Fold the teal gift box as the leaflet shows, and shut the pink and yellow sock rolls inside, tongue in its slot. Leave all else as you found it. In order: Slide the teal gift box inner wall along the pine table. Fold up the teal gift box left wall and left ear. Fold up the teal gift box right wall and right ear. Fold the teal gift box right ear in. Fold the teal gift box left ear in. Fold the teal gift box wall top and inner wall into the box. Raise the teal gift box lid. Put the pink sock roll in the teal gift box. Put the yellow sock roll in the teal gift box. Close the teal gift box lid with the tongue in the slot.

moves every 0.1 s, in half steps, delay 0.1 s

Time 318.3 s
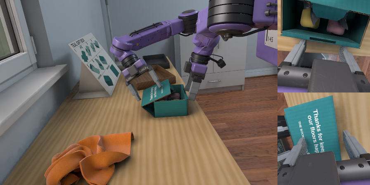C520 R503583460544581462413550506090e556524515 L540587457471596503507499600080e549508377

R520496498
R516498499
R510500499
hold
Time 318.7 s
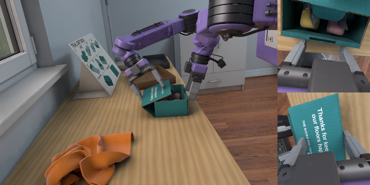C520 R506582460544581461414551506090e556523517 L541587457471596503507499600080e549508377

hold
hold
R506500498
R512498497e505506511
R516496498501500502500
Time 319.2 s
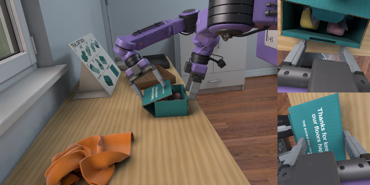C520 R507582460544581461414550506090e557523518 L540587457471596503507499600080e549508377

R520494496501500504500
R520492498500500506500
R524490497500498508500
R525492499500500508500
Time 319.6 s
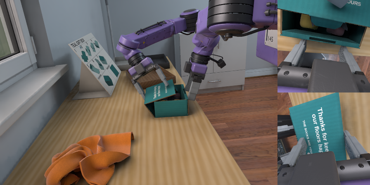C520 R509581460542582461413548507090e558523521 L540587457471596503507499600080e549508377

R527492499500500508500
R525496501500500508500
R523496500500500508500
R518498499
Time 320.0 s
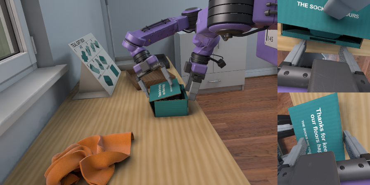C520 R513580460538584462410543507091e561522527 L541588457471596503507499600080e549508377

R515500500501500504500
hold
hold
hold
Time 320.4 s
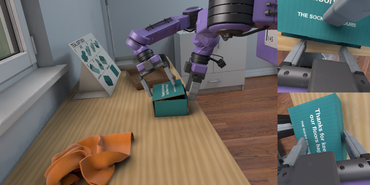C520 R515580460535586462409541507091e563521530 L541588457471596503507499600080e549508377

hold
R499500498
R498500499
R496502499
R496502499
R498504499
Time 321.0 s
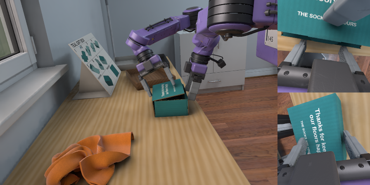C520 R515580460536585462409541507090e563521529 L540588457471596503507499600080e549508377

R497504497
R499504498
hold
hold
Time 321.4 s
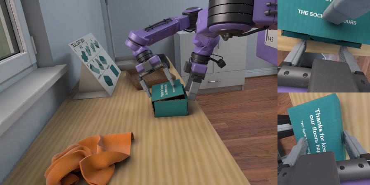C520 R514581460536585462409541507090e562522529 L540587457471596503507499600080e549508377

hold
R502502499
R502504499
hold
R502506499
R500506500
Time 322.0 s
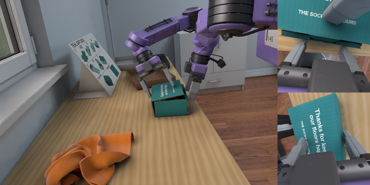C520 R514581460536585462409541507090e562522529 L540587457471596503507499600080e549508377

R500508500
hold
hold
hold
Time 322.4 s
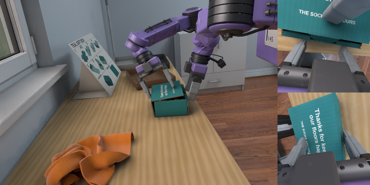C520 R514582460536585462409541507090e562522529 L540587457471596503507499600080e549508377

R502504499501500502500
R504504499
R506504498499500504500
R506504498500500506500
R508504498500500508500
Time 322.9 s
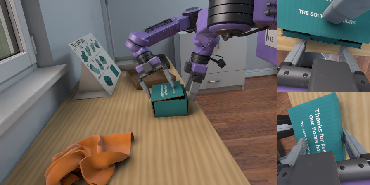C520 R514582460535585462409541507090e562522529 L541587457471596503507499600080e549508377

R508506498501500510500
R508508500501500512500
R508512500501500512500
R508514500502498514500e516510520 L496500499
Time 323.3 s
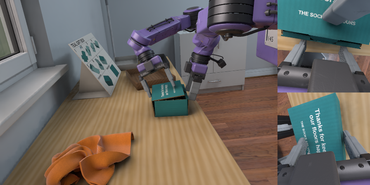C520 R515581460532587462407537507090e564521531 L541588457471596503507499600080e549508377

R510516499502498514500
R510518499502498514500
R510522499504500513500
hold
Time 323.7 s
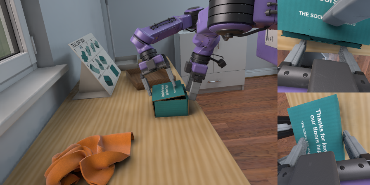C520 R515581460527589462405531507089e565522533 L541588457471596503507499600080e549508377

R508528500503500510500
hold
R508530498
R508532498
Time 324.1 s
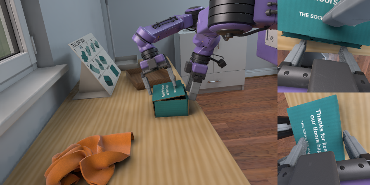C520 R515580460524589462404529507089e566521534 L541588457471596503507499600080e549508377

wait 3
R508530498501500504500
R506528498502500501500
R506526498502500499500
R504524499501498498500
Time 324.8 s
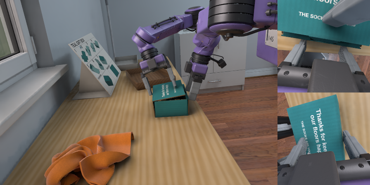C520 R516580460526589462405531507089e565521533 L541588457471596503507499600080e549508377

R502520499501500496500
R502518499501500496500
R500514500500500494500
R500512500500500494500
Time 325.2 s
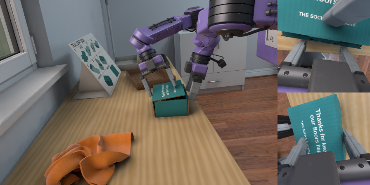C520 R515581460530588462407535507090e564522531 L541588457471596503507499600080e549508377

R498508499500500494500
R498504499500500492500
R498502499
R496500499498500494500
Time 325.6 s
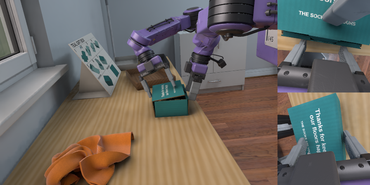C520 R515581460534586462408539507091e563522530 L541588457471596503507499600080e549508377

R494498500
hold
hold
hold
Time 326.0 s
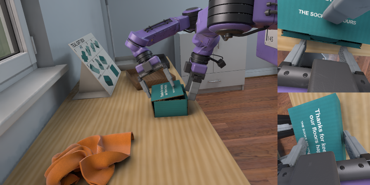C520 R514581460536585462409541506090e562522529 L540587457471596503507499600080e549508377

R500500500
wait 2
R500502500
R500504500
R500506500
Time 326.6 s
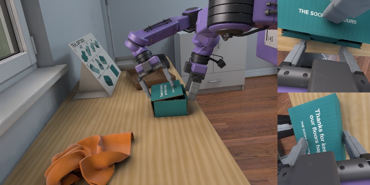C520 R514581460536585462409541506090e562522528 L540587457471596503507499600080e549508377

R500506500
R500508500
hold
R502506499
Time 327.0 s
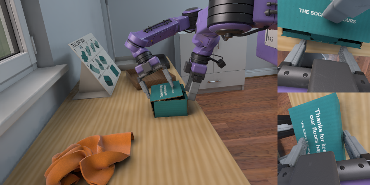C520 R514582460536585462409541506090e562522528 L540587457471596503507499600080e549508377

hold
hold
R503506497
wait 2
R504506499
R506506498
R508506500
hold
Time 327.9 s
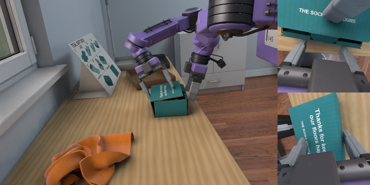C520 R514582460536585462409541506090e562522528 L540588457471596503507499600080e549508377

hold
R504508499
R504508499
hold
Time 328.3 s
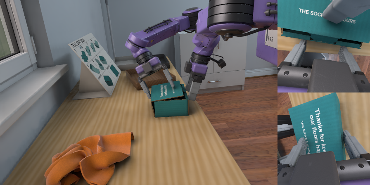C520 R514582460536585462409542506090e562522528 L541588457471596503507499600080e549508377

hold
R504506499
R504504499
R504502499
hold
R504500499
R506500498
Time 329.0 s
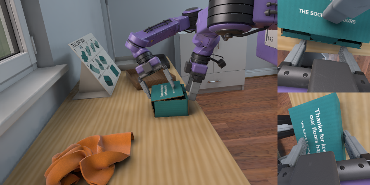C520 R514582460536585462409541506090e562522528 L541588457471596503507499600080e549508377

R506500500
R508500500
hold
R508502498
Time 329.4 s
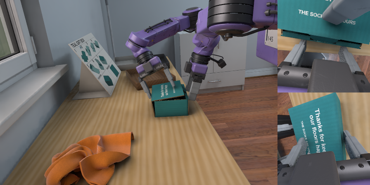C520 R515582459536585462409541506091e563522529 L541588457472596503507499600080e549508377

hold
hold
hold
R506502498
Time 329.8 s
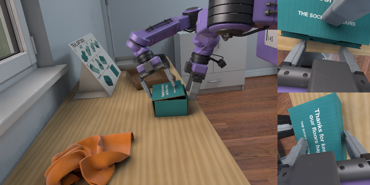C520 R515582459536585462409541506092e563522529 L541588457472596503507499600080e549508377

R508500498
hold
R508500500
hold
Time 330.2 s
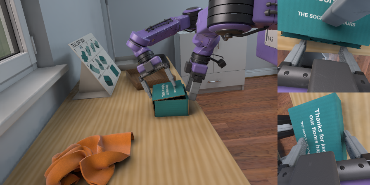C520 R516581459536585462409541506092e563521530 L541588457472596503507499600080e549508377

R508502500
hold
R506502500
hold
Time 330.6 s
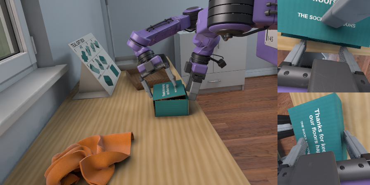C520 R516581459535585462409541507092e563521530 L541588457472596503507499600080e549508377

hold
R502500499
R500498500
R496496499
R494492500e496506495
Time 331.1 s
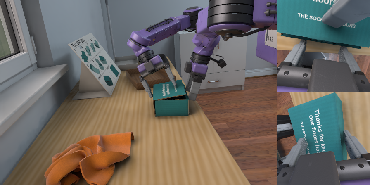C520 R516581460536585462409541506091e563521530 L541588457472596503507499600080e549508377

R492492500e496502495
R490494501e493504491
R486498502
R484502501
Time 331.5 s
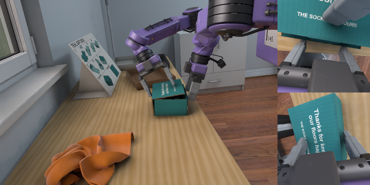C520 R515580460536585462409541506090e563522529 L540588457471596503507499600080e549508377

R484506501
R486508502
R492510500501500502500
R496510501501500504500
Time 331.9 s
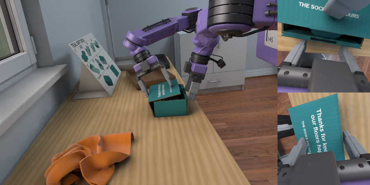C520 R512581460536585462409541506090e561522527 L540588457471596503507499600080e549508377

R500510500502500508500
R504506499500500508500
R506504500501500510500
R508504500501500510500
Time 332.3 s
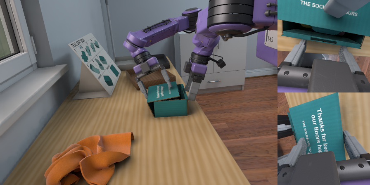C520 R512582460533587462408538506090e562522528 L540588457471596503507499600080e549508377

hold
hold
R504506499
hold
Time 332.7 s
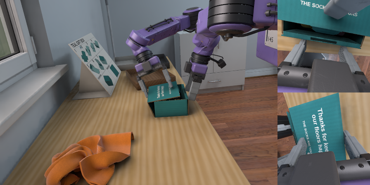C520 R512582460530588463407535507090e563522530 L541588457471596503507499600080e549508377

hold
R506506498501500502500
R508506500501500504500
R512506499500500506500
R514506498500500508500
R516508498500500508500
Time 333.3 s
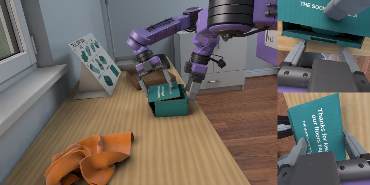C520 R513581460529588462406534507090e564522531 L541588457471596503507499600080e549508377

R518510497
R520512498502498506500
R522514498502498506500
R522516498502498506500
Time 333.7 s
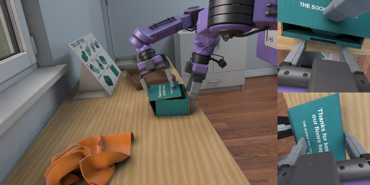C520 R514581460526589462405531507090e565521532 L541588457472596503507499600080e549508377

R524518497
R524520495
R526520495501498502500
hold
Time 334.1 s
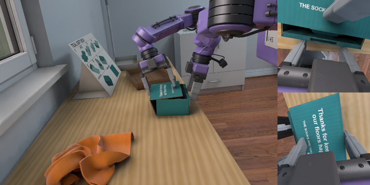C520 R515580460523590463404528508091e566520534 L542588457473596503508499600080e549509377

R522522496
hold
hold
hold
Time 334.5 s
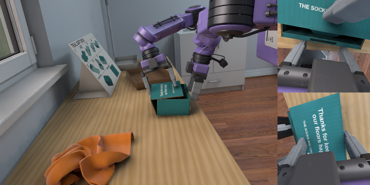C520 R516580460522590463404527508091e566520535 L543588457473596503508499600080e549509377

R516522498501498498500
R510520497501498496500
R505520496
R499518498500498494500
R493516498500498494500e492514488
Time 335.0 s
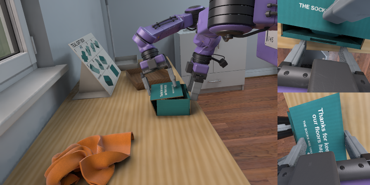C520 R515581460525589462405529508092e565521533 L542588457473596503508499600080e549509377

R489514499
R487510499501498496500
R487506499499498496500
R489504499498500494500
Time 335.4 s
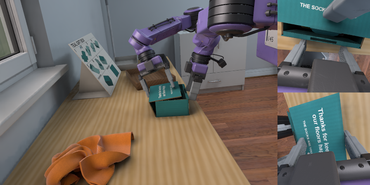C520 R514582460529588463406533507092e564522531 L541588457472596503507499600080e549508377

R492504500498500494500
R496502499
hold
R504500499501500502500
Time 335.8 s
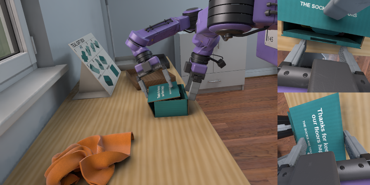C520 R512582460531587462407536506090e563522529 L540588457471596503507499600080e549508377

R506500498501500504500
R508500498501500504500
R510500497501500504500
R513502496
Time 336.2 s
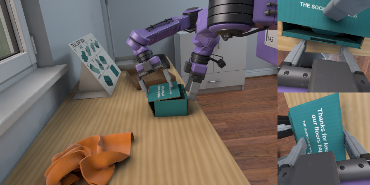C520 R513582460530588462406535507090e563522530 L540588457471596503507499600080e549508377

R513502496
hold
R510502497
hold
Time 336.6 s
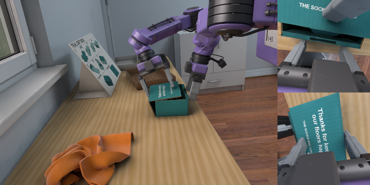C520 R514581460528588463406533507091e564522531 L541588457472596503507499600080e549508377

hold
hold
hold
hold
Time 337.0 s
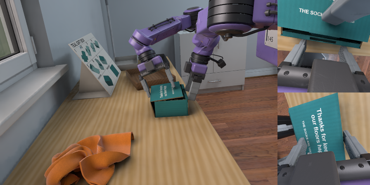C520 R514582459529588463406534507091e564522531 L541588457471596503507499600080e549508377

hold
hold
R506500498
R508502498500500500500
R512502499501500502500
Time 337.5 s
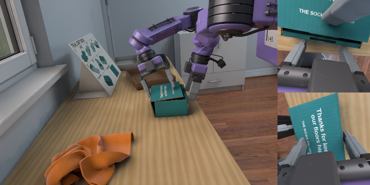C520 R515582459529588463406534507091e564522531 L541588457471596503507499600080e549508377

R514502498499500504500
R516502499499500504500
R516502499501500504500
R515502500501500504500
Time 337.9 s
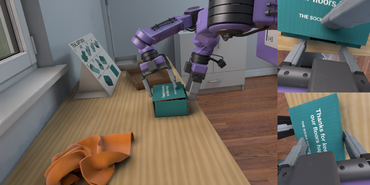C520 R516582459526589463405530507091e566521534 L541588457471596503507499600080e549508377

R514504498
hold
R510504497500500500500
hold
